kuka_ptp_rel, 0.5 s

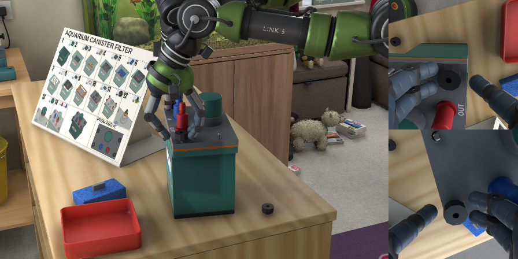R joints -16 43 46 -33 -94 -74, 716 -89 207, 4 12 -99, -3 99 12, 34, tips 0 -26 145, 12 25 146, -12 25 146. L joints -13 29 69 -7 -64 -163, 701 84 210, -11 -5 -99, 99 2 -11, 34, tips 0 26 145, 12 -25 147, -12 -24 146. Torso joints 845. Base. Camera 666 1128 672, 0 -92 -40, -100 0 -2

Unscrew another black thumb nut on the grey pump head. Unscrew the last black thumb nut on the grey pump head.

R: PTP_REL {A1 0.00, A2 0.98, A3 -1.35, A4 0.34, A5 -1.59, A6 4.33}
R: GRIP(34.4)
L: PTP_REL {A1 0.14, A2 0.11, A3 -0.25, A4 0.81, A5 -0.05, A6 -1.18}
L: GRIP(33.8)
